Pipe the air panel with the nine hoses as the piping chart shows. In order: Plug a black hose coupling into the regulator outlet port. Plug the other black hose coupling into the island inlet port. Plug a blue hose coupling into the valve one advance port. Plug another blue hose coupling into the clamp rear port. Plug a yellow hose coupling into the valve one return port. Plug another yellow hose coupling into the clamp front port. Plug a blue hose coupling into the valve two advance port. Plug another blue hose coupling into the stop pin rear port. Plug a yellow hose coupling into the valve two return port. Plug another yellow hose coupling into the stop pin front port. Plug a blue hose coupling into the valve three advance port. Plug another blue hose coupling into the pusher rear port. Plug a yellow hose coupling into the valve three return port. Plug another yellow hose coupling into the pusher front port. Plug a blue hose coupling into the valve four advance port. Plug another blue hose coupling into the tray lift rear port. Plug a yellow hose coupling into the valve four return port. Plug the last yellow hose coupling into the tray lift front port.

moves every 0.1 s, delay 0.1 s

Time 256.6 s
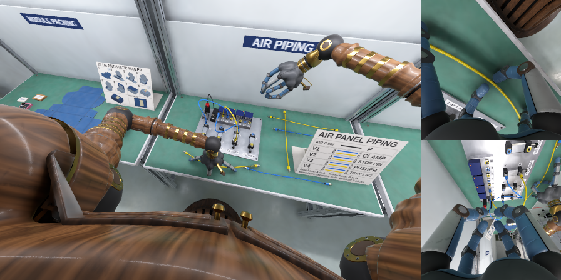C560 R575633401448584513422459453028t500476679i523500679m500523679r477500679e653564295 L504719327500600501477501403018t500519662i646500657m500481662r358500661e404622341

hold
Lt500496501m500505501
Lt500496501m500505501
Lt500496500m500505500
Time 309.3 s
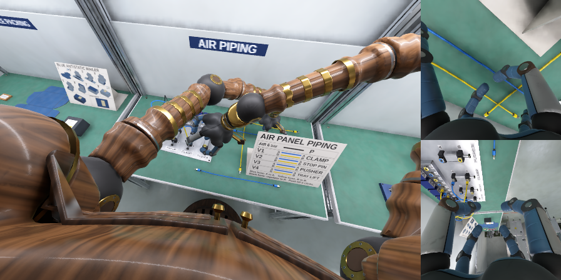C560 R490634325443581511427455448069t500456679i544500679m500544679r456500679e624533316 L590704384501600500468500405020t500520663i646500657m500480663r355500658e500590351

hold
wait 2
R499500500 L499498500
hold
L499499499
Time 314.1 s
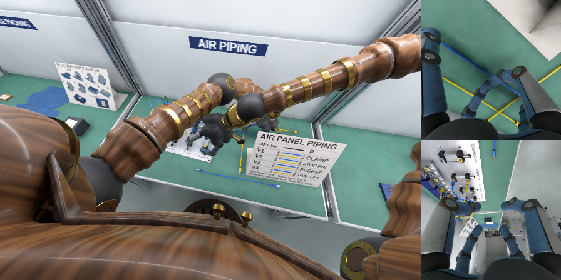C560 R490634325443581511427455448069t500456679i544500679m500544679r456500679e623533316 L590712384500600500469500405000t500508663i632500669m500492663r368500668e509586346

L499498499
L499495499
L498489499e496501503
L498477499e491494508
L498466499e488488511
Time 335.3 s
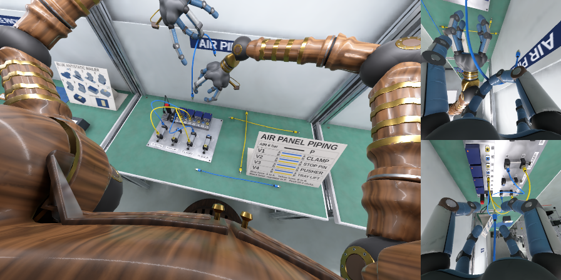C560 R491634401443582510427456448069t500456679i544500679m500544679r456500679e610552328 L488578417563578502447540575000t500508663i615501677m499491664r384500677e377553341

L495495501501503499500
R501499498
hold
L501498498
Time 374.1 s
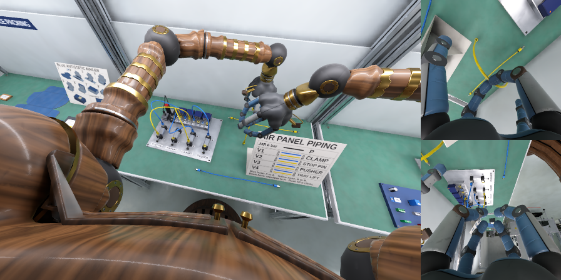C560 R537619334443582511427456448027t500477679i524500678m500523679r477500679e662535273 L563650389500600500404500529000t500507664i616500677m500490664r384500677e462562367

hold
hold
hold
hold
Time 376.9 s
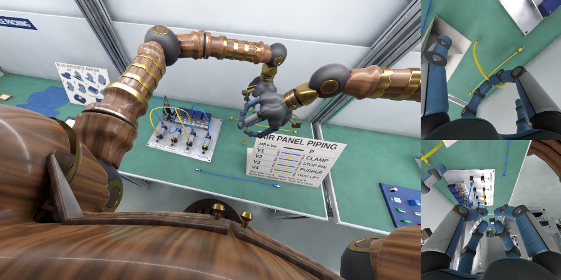C560 R537619334443582511427456448027t500477679i524500678m500523679r477500679e662535273 L563650389500600500404500529000t500507664i616500677m500490664r384500677e462562367

hold
hold
hold
hold
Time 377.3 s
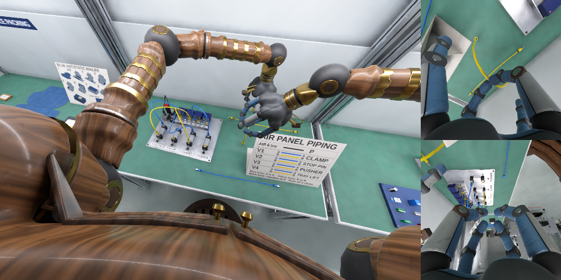C560 R537619334443582511427456448027t500477679i524500678m500523679r477500679e662535273 L563650389500600500404500529000t500507664i616500677m500490664r384500677e462562367

hold
hold
hold
hold
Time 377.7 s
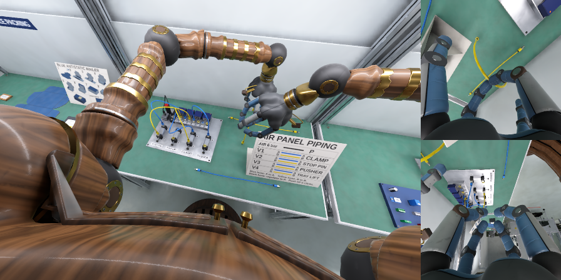C560 R537619334443582511427456448027t500477679i524500678m500523679r477500679e662535273 L563650389500600500404500529000t500507664i616500677m500490664r384500677e462562367

hold
hold
hold
hold
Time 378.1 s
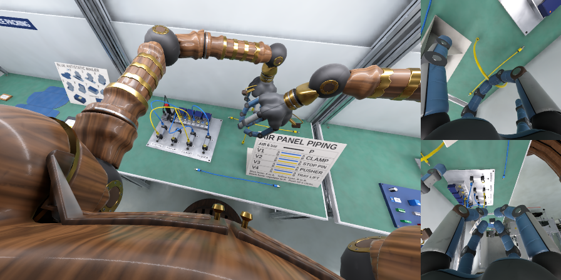C560 R537619334443582511427456448027t500477679i524500678m500523679r477500679e662535273 L563650389500600500404500529000t500507664i616500677m500490664r384500677e462562367

hold
hold
hold
hold
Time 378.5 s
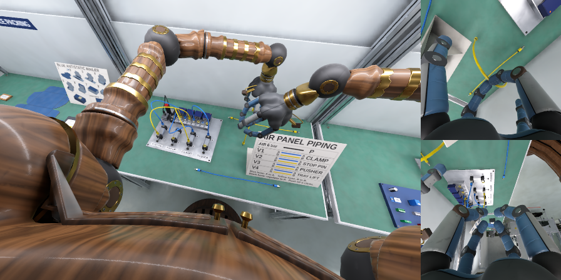C560 R537619334443582511427456448027t500477679i524500678m500523679r477500679e662535273 L563650389500600500404500529000t500507664i616500677m500490664r384500677e462562367

hold
hold
hold
hold
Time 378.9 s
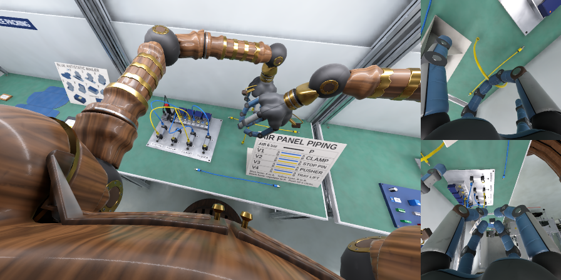C560 R537619334443582511427456448027t500477679i524500678m500523679r477500679e662535273 L563650389500600500404500529000t500507664i616500677m500490664r384500677e462562367

hold
hold
hold
hold
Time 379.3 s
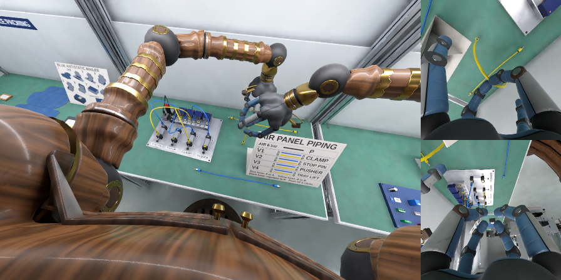C560 R537619334443582511427456448027t500477679i524500678m500523679r477500679e662535273 L563650389500600500404500529000t500507664i616500677m500490664r384500677e462562367

hold
hold
hold
hold
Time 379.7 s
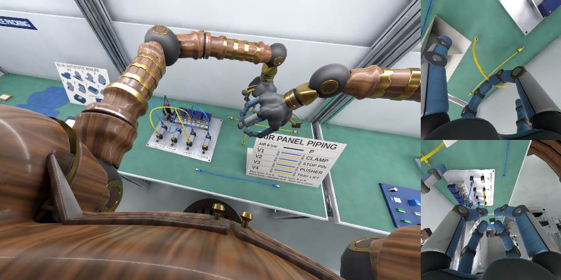C560 R537619334443582511427456448027t500477679i524500678m500523679r477500679e662535273 L563650389500600500404500529000t500507664i616500677m500490664r384500677e462562367

hold
hold
hold
hold
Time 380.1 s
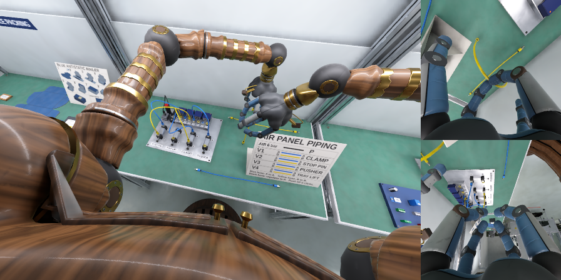C560 R537619334443582511427456448027t500477679i524500678m500523679r477500679e662535273 L563650389500600500404500529000t500507664i616500677m500490664r384500677e462562367

hold
hold
hold
hold
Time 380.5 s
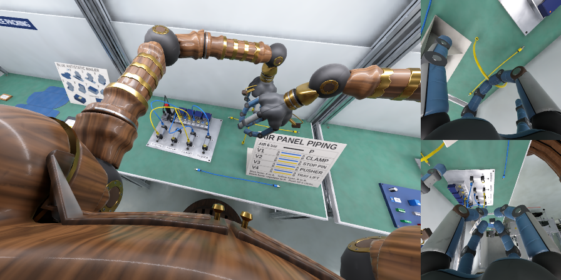C560 R537619334443582511427456448027t500477679i524500678m500523679r477500679e662535273 L563650389500600500404500529000t500507664i616500677m500490664r384500677e462562367

hold
R501493502t500498500i501500500m500502500r498500500 L496495500500500499500
R504485505t500493500i507500500m500507500r493500500 L493491501500501498500
R507476508t500487500i513500500m500513500r488500500e504500493 L490487503501502497500
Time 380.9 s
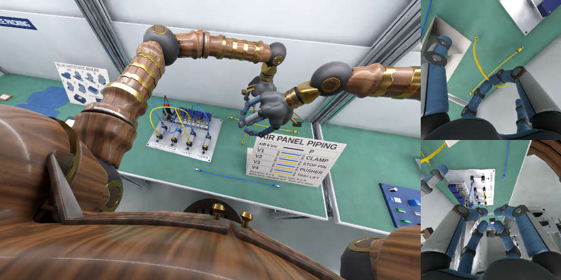C560 R538616335443582511427456448031t500474679i525500678m500525678r475500678e662535272 L562649389501600500404501529000t500507664i616500677m500490664r384500677e460561367

R510470510t500484500i517500500m500517500r484500500e503497492 L487484504501503497500
R513462514500500500500t500485500i516500500m500516500r484500500e502498493 L484479505501504496500
R515456517e501496494 L481475506501504495500
R516453518e500496496 L478471507502505494500
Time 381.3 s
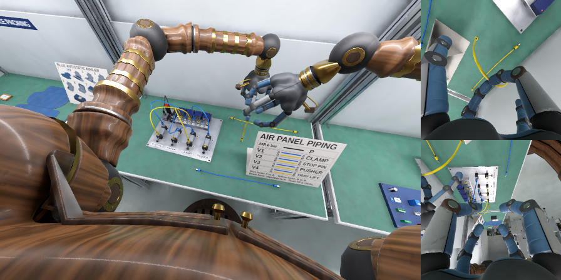C560 R544600342443582511427456448067t500456679i543500678m500543678r457500678e663532267 L556640392507600502406506535000t500507664i616500677m500490664r384500677e449557368

R516452519e499496499 L475469508502506493500
R516454519e497494503 L472464509502506492500
R514457521e495493507 L470461510502507492500
R509463525e492494515 L469459511502508492500
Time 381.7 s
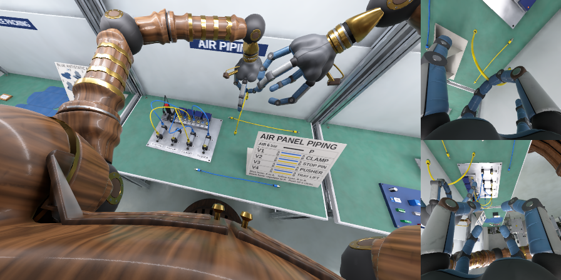C560 R551582350443582511427456448070t500455679i545500678m500545678r455500678e663529266 L546627395518598505411514543000t500507664i616500677m500490664r384500677e435553367

R504469530e491505526 L469459511502507492500
R498477537e488514538 L469460512502507491500
R492487542e483511542 L469461512502508491500
R486494546e477503543 L469460511502508491500
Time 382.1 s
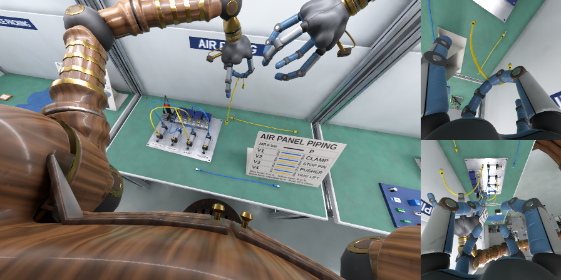C560 R552569367443581510427456448070t500455679i545500678m500545678r455500678e657530280 L532607401533594506420524555000t500507664i616500677m500490664r384500677e411549361

R483499547e473502544 L469460510502507492500
R481506543e474505540 L468462511502507492500
R481513537e476509536 L467465512502507491500
R481522529e480513530 L466469512502507491500
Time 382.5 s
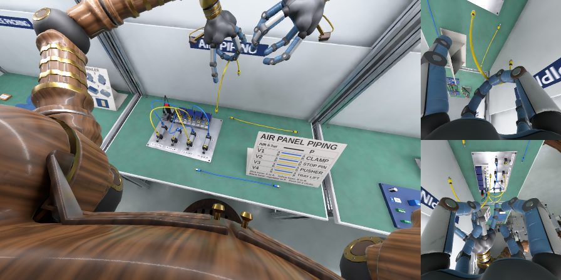C560 R545572386443582509427455448070t500455679i545500678m500545678r455500678e646532296 L519590406545589505430532564000t500507664i616500677m500490664r384500677e397550354

R480531521e484516525 L466472512502507492500
R480539513e489519519 L468477512502507492500
R480546506e492521516 L471480511502506493500
R480549502e493524515 L474485510502505494500
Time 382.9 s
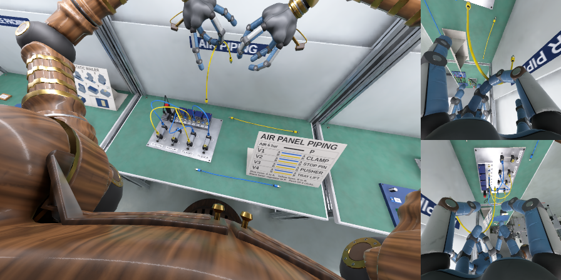C560 R536588393443582510427456448070t500455679i545500678m500545678r455500678e642539304 L505579412556583503442537572000t500507664i616500677m500490664r384500677e387555349

R479550501e492525515 L477488508502505495500
R479550502e490524515 L480493507501504495500
R479550502e489525515 L483496506501503496500
R480550502e488525515 L486498505501502498500
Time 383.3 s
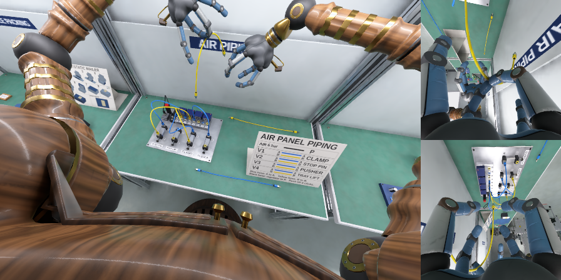C560 R526610394443582510427456448070t500455679i545500678m500545678r455500678e638549310 L495575416562578501449539577000t500507664i616500677m500490664r384500677e382560346

R479548501e487527515 L491499503501501499500
R477542501e484524516 L496499500
R474535502e480517517 L500499498500500500500
R470525504e477513518 Lm500528473
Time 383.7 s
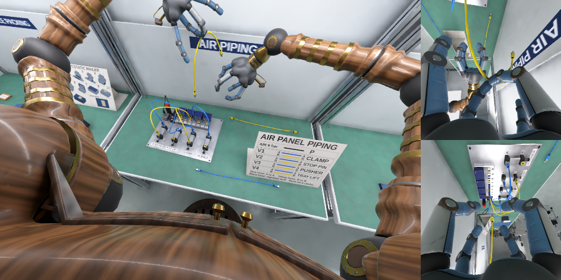C560 R516629396443582510427456448070t500455679i545500678m500545678r455500678e631558317 L492576417563577501451539578000t500507664i616500677m500490664r384500677e381561346

R466517506e471511521
R465509505e471505519
R469503504e474503516
R478497503
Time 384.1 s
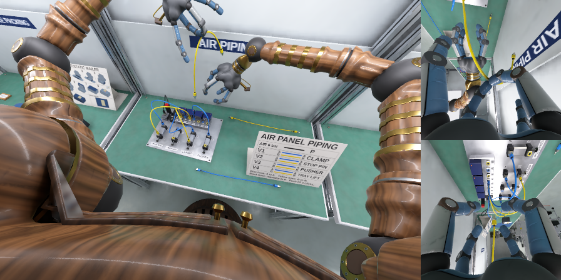C561 R501634399443582510427456448070t500455679i545500678m500545678r455500678e620559324 L492575417563577501451539578000t500507664i616500677m500490664r384500677e382561345

R487499501
R494499499
hold
hold
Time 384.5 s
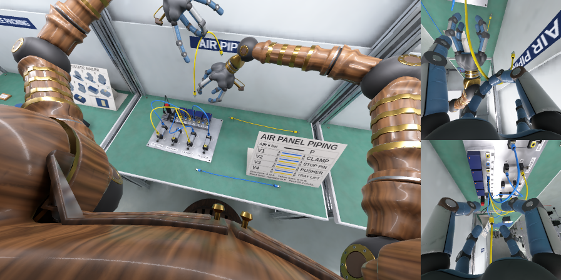C560 R497634399443582511427456448070t500455679i545500678m500545678r455500678e617560326 L493576417563577501451539578000t500507664i616500677m500490664r384500677e382561346

hold
hold
hold
R502499498
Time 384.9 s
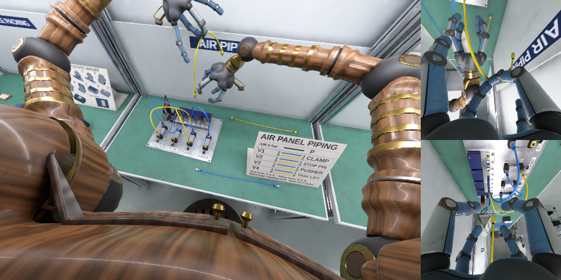C560 R497634399443582511427456448070t500455679i545500678m500545678r455500678e617560326 L493576417563577501451539578000t500507664i616500677m500490664r384500677e382561346

L502499498
R502498498
hold
hold
